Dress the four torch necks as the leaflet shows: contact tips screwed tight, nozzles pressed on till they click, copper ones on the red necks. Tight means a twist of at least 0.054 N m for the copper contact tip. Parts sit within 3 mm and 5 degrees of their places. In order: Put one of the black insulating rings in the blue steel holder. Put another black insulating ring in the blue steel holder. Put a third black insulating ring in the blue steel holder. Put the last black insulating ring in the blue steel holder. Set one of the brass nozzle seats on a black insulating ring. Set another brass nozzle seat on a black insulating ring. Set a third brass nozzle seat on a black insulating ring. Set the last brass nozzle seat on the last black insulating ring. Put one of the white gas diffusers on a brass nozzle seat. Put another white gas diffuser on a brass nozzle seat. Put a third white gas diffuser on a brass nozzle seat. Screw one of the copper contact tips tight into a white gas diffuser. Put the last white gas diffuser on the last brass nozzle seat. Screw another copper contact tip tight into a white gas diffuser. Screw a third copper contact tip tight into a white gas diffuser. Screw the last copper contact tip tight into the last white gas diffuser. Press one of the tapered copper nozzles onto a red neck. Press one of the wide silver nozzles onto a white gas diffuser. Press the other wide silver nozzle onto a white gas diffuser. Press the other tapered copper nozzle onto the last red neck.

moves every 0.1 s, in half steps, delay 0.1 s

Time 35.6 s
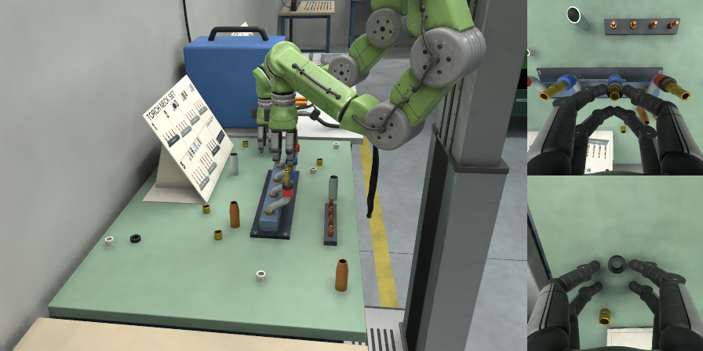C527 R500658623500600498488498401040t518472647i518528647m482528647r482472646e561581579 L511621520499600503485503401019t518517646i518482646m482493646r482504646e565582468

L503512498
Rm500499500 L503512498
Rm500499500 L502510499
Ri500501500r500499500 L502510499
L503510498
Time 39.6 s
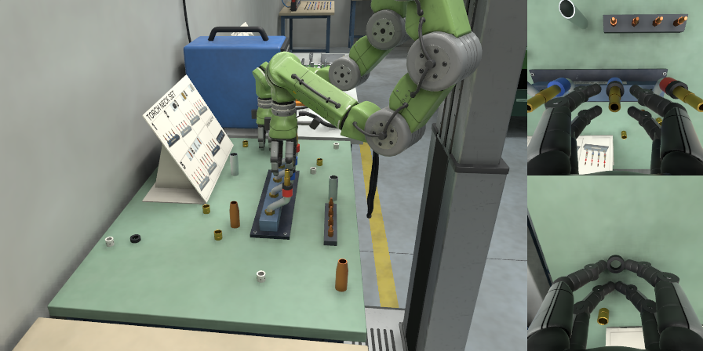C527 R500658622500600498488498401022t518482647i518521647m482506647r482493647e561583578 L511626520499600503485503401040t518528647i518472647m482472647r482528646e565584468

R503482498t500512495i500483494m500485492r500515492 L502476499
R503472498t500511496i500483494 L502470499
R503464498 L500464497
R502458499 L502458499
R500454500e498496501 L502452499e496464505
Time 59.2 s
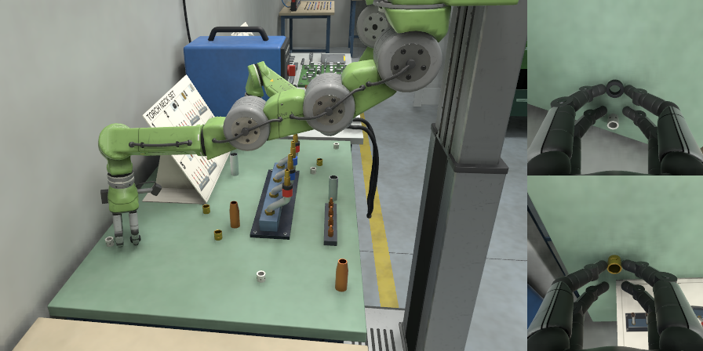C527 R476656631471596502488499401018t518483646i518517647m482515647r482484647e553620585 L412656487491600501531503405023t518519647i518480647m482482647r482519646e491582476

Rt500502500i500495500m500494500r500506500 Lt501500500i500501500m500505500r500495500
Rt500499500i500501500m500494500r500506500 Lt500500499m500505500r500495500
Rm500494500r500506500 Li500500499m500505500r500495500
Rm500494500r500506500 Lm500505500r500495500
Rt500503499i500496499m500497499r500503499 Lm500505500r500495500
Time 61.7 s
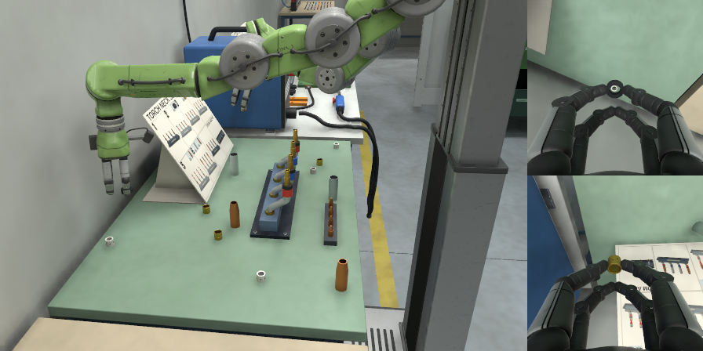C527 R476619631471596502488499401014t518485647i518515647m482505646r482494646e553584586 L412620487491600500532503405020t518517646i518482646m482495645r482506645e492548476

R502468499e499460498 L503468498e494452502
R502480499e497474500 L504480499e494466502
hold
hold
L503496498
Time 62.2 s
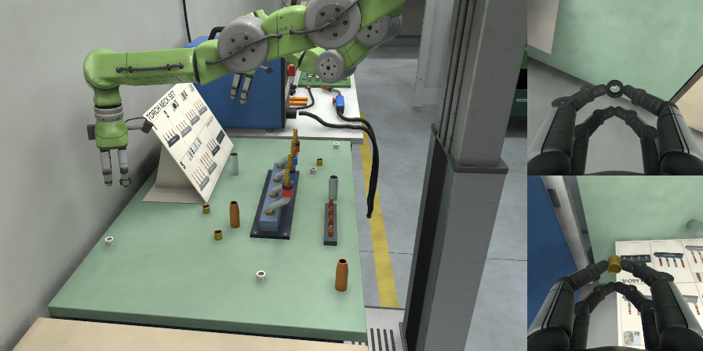C527 R476614632471596502488499401014t518485647i518515647m482505646r482494646e553579585 L412616487491600500532503405020t518517646i518482646m482495645r482506645e491541476

hold
hold
L512496499
R503498498 L521494502
L528494505
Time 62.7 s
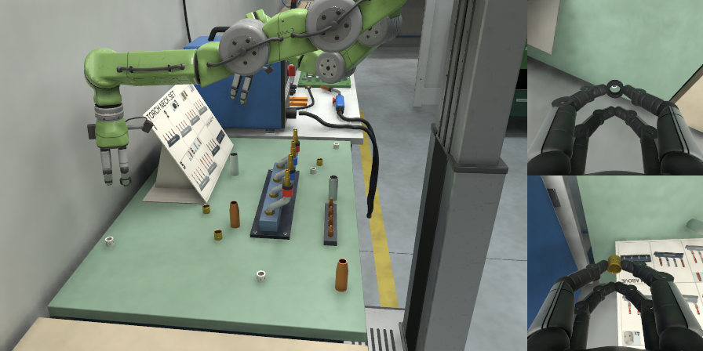C527 R476614632471596502488499401014t518485647i518515647m482505646r482494646e553579585 L413615487491600500532503405020t518517646i518482646m482495645r482506645e494545476

L533492506
L539492504500502500500
L545490505
L549490507499504498500
L553488509499506498500
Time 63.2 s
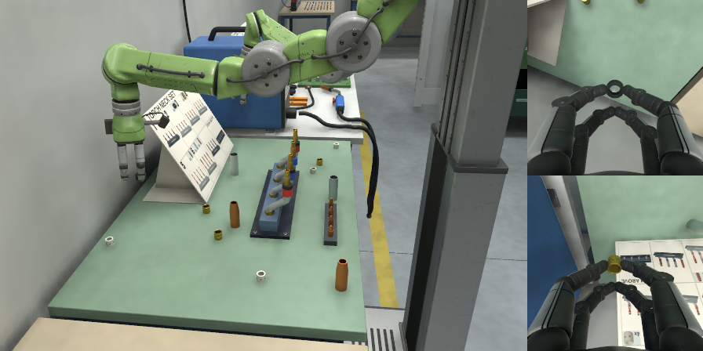C527 R476614631471596502488499401014t518485647i518515647m482505646r482494646e553579585 L424613490490600500530503405020t518517646i518482646m482495645r482506645e504556477

L558488513499506498500
L561488514499508498500
L566490515500510500500
L573490517502510499500
L579490523500512497500
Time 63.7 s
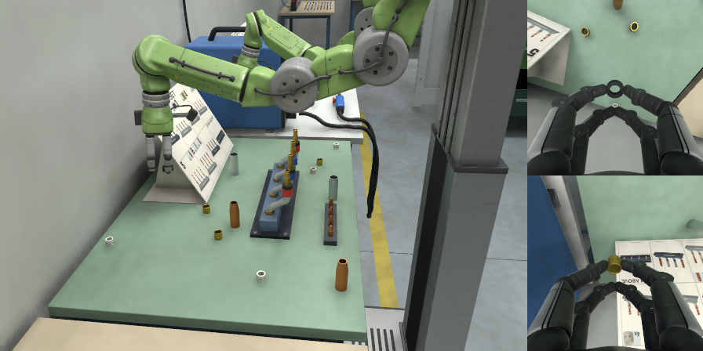C527 R476614632471596502488499401014t518485647i518515647m482505646r482494646e553579585 L441610494490599501522504403020t518517646i518482646m482495645r482506645e520564477

L583488528499514498500
L583490532499514498500
L582494533500516497500
L582496538500516497500
L581498543499516498500
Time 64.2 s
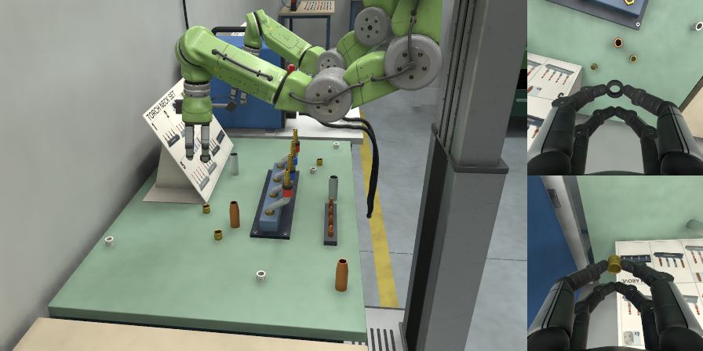C527 R476614632471596502488499401014t518485647i518515647m482505646r482494646e553579585 L463608504490599503509503400020t518517646i518482646m482495645r482506645e537569477

L576500547499516498500
L571500546500514497500
L571502550500514497500
L574502553500514497500
L578500556500512497500
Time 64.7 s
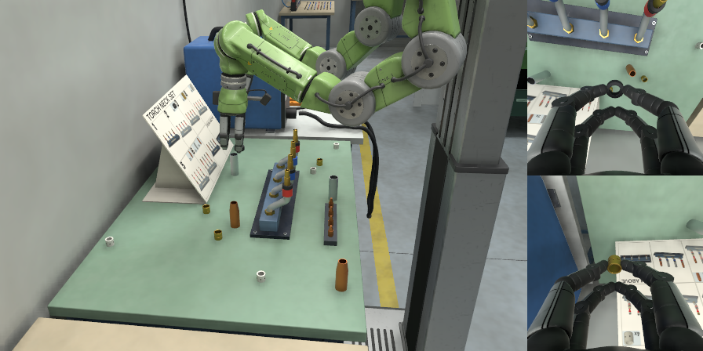C527 R476614632471596502488499401014t518485647i518515647m482505646r482494646e553579585 L483608518491600503495503400020t518517646i518482646m482495645r482506645e549571478

L577496554500510500500
L573496549500508500500
L566498542500506497500
L559500539
L553502538502502499500
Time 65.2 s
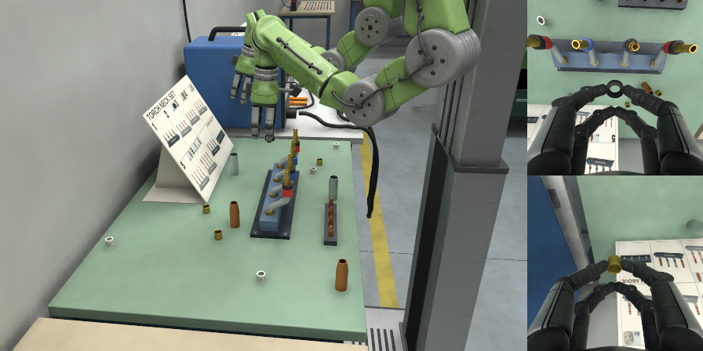C527 R476614632471596502488499401014t518485647i518515647m482505646r482494646e553579585 L501607531491600503489502401020t518517646i518482646m482495645r482506645e556572478

L548502535
L544502532
L539500529
L535502526
L526508521
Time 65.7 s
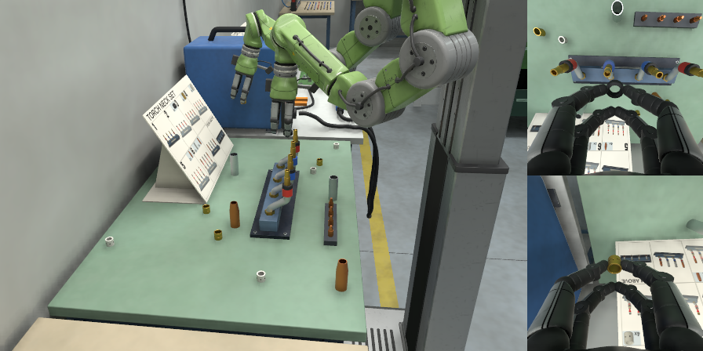C527 R476614632471596502488499401014t518485647i518515647m482505646r482494646e553579585 L512608541491600504488503401020t518517646i518482646m482495645r482506645e558574480

L518514512
L509514503
L504510499
L502508496
L502506496
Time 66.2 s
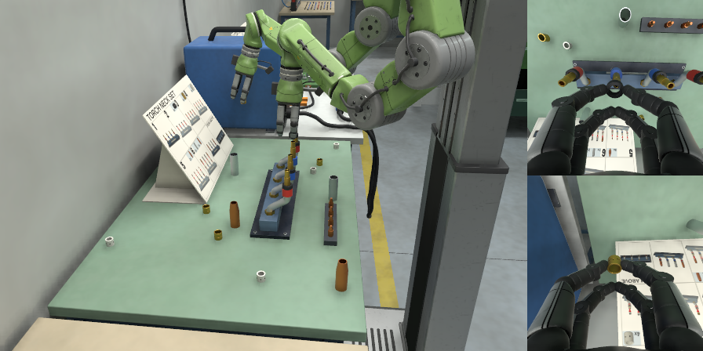C527 R476614632471596502488499401014t518485647i518515647m482505646r482494646e553579585 L515611543492600504488503401020t518517646i518482646m482495645r482506645e558575480

L502506496
L500506497
hold
L499502498
hold
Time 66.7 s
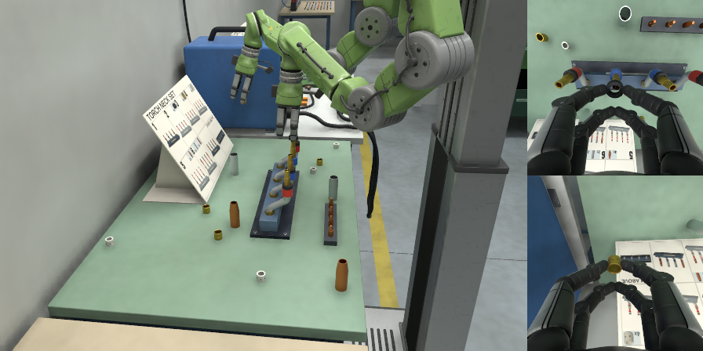C527 R476614632471596502488499401014t518485647i518515647m482505646r482494646e553579585 L514613543492600504488503401020t518517646i518482646m482495645r482506645e558576479

hold
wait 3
L501500494
hold
hold
hold
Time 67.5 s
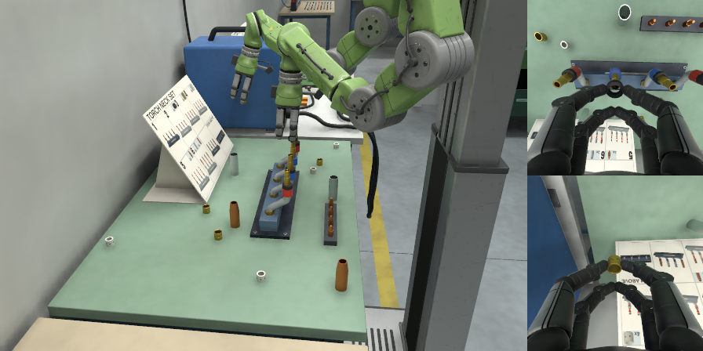C527 R476614632471596502488499401014t518485647i518515647m482505646r482494646e553579585 L514613542492600504488503401020t518517646i518482646m482495645r482506645e559576479

L502500496
L502504496
L502506496
L503508498
L502508499
L502510499e502498499
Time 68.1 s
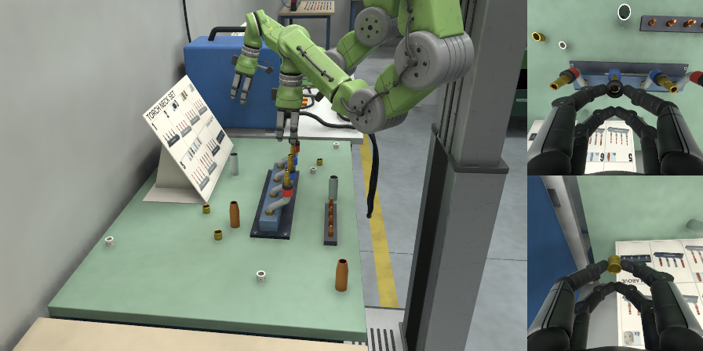C527 R476614632471596502488499401014t518485647i518515647m482505646r482494646e553579585 L514615542492600504488503401020t518517646i518482646m482495645r482506645e559577479

L503512498
L503514498
L503516498
L502518499
L500518497
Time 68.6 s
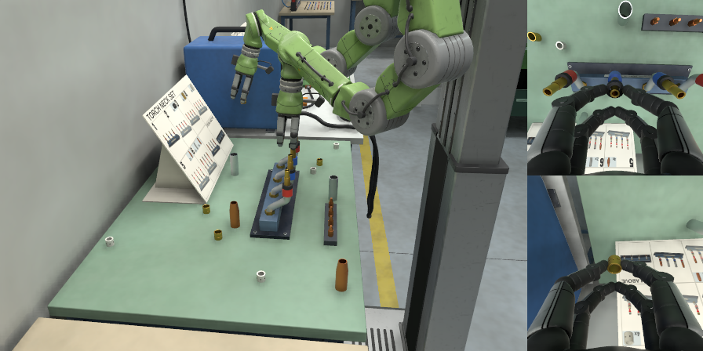C527 R476614632471596502488499401014t518485647i518515647m482505646r482494646e553578585 L515620542492600504488503401020t518517646i518482646m482495645r482506645e559578478

L501516494
L502516496
L502516499
L502514499
L500510497
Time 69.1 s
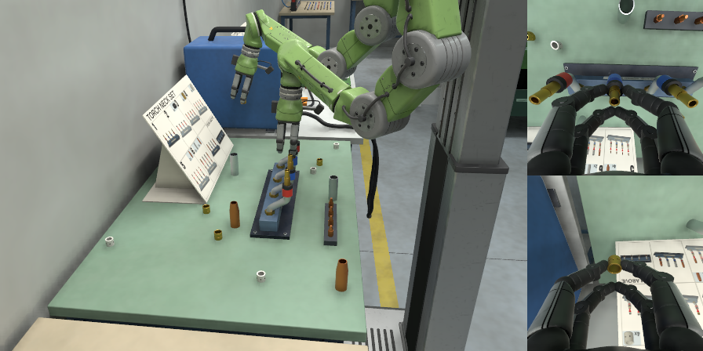C527 R476614632471596502488499401014t518485647i518515647m482505646r482494646e553578585 L514624542492600504488503401020t518517646i518482646m482495645r482506645e560580477

L502508496
L502508496
L503506498
L502506499
hold
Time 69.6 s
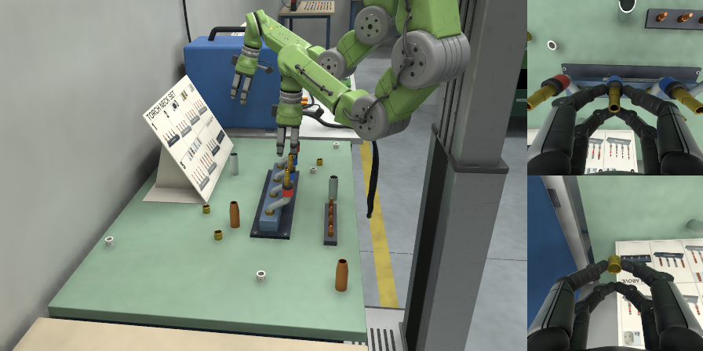C527 R476614632471596502488499401014t518485647i518515647m482505646r482494646e553578585 L514626542492600504488503401020t518517646i518482646m482495645r482506645e560580477

L502500496
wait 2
Lt500492497i500511496m500511495r500489495
Lt500497499i500504499m500504498r500496498
Lt500501500i500499500m500499500r500501500
Lt500502500i500499500m500499500r500501500
Lt500502500i500499500m500498500r500502500
Lt500503500i500498500m500498500r500502500
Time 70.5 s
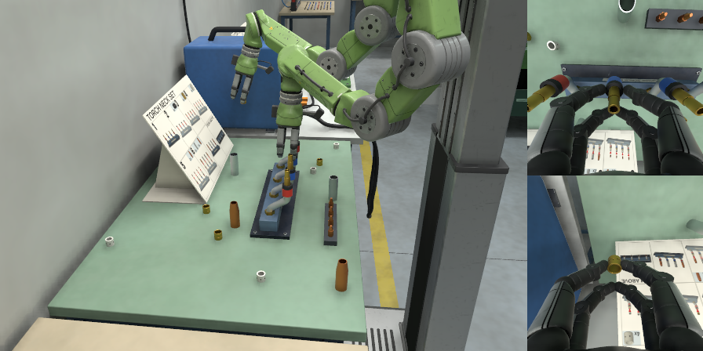C527 R476614632471596502488499401014t518485647i518515647m482505646r482494646e553578585 L515627542492600504488503401024t518519646i518479646m482493646r482508646e560581477

Lt500506500i500494500m500493500r500507500
Lt500508500i500491500m500484500r500517500
Lt500505501i500493501m500484501r500516501
Lt500501501i500497501
Li500501501m500494501
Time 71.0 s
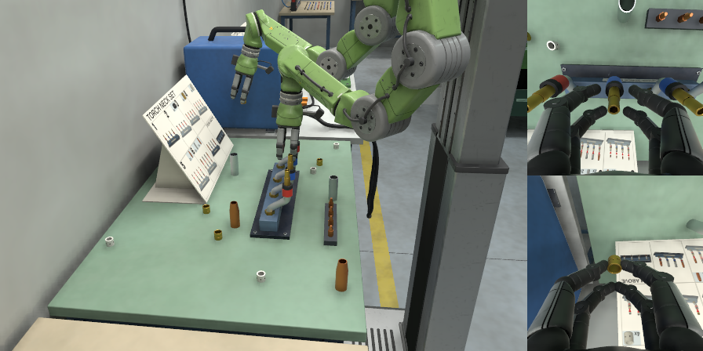C527 R476614632471596502488499401014t518485647i518515647m482505646r482494646e553578585 L515627542492600504488503401040t518526647i518471647m482477646r482523646e560581477

Li500503500
Lr500501500
Lt500501500m500499500r500501500
hold
L500498497
L502488499
L502478499
L502470499
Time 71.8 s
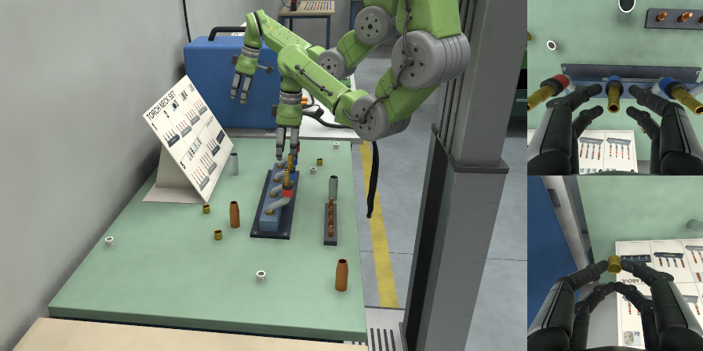C527 R476614632471596502488499401014t518485647i518515647m482505646r482494646e553578585 L514625542492600504488503401037t518526647i518474647m482474647r482526646e560580477

R502498496 L499464498
R502496489 L499458498
R503494481 L500454497
R506494474 L498450497
R506494467 L490450492500496500500
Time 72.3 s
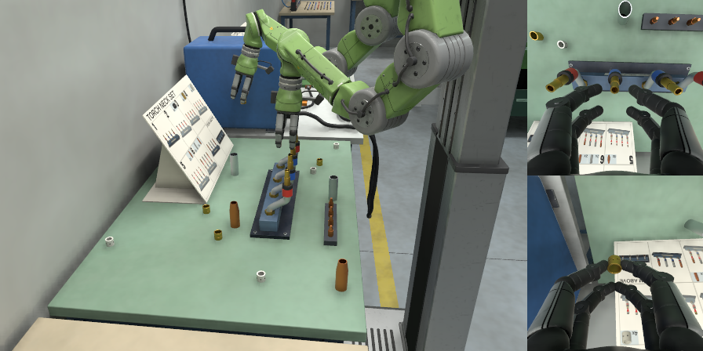C527 R477614629471596502488499401014t518485647i518515647m482505646r482494646e554579584 L514614542492600504488503401037t518526647i518474647m482474647r482526647e559576479

R505494462 L470466482499484498500
R505492458 L453484474500474497500
R504492453 L446492472502468499500
R505494451 L446498472500464500500
R507494444 L452500473500462500500
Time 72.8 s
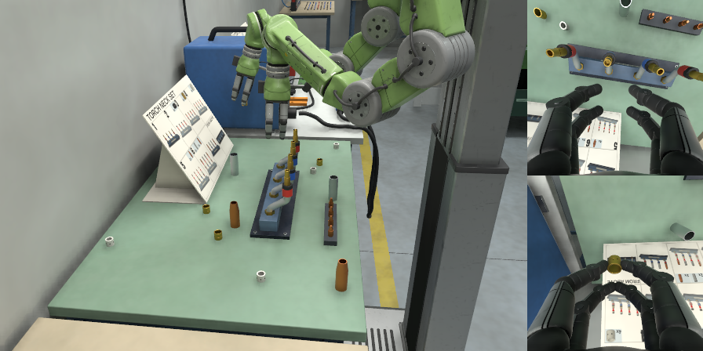C527 R478613618471596502488499401014t518485647i518515647m482505646r482494646e558581578 L503608537492600503509504400037t518526647i518474647m482474647r482526647e554573481

R508492438 L458498475502464499500
R508492431 L461498479502464499500
R510492427 L459498480500464500500
R512492423 L459498480500464500500
R513494420 L459498480502464499500
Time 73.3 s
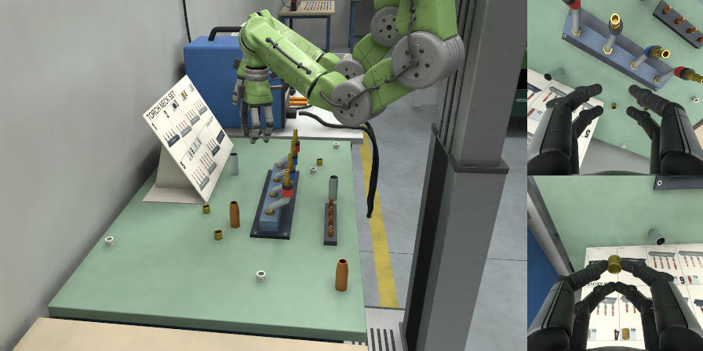C527 R480611601471596503488499401014t518485647i518515647m482505646r482494646e564583571 L490608531493600501542504410037t518526647i518474647m482474647r482526646e547573483

R509496415 L460498481502462499500
R510496413 L461498483500464500500
R515494416 L461500483500464500500
R522490419 L460502481502464499500
R529492419 L459506480502464499500
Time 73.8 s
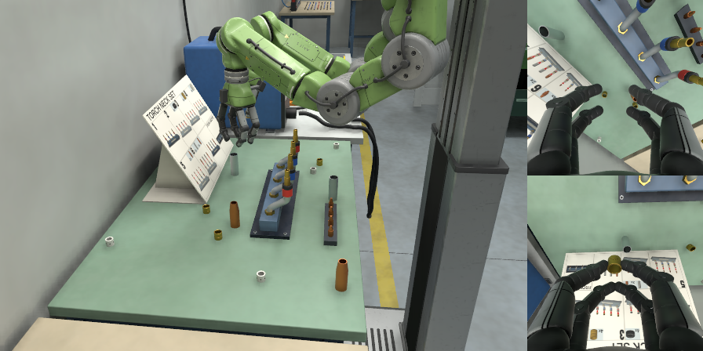C527 R484610578471596503488499401014t518485647i518515647m482505646r482494646e572584565 L478608526495600500571503430037t518526647i518474647m482474647r482526646e540573484

R536494419 L462508480501464502500
R540496424 L462512480501464502500
R544496430 L462518480502464499500
R547498438 L461528479502464499500
R548498447 L461536479500464500500
